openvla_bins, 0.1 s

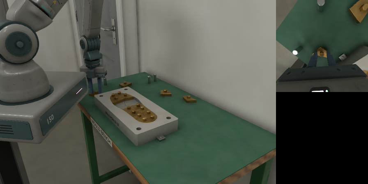R -197 -7 1089, 4 91 41, 99 2 -12, 30. Base. Camera 1231, -4 -91 -40

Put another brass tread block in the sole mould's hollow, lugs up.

128 128 128 128 128 128 1 128 128 128
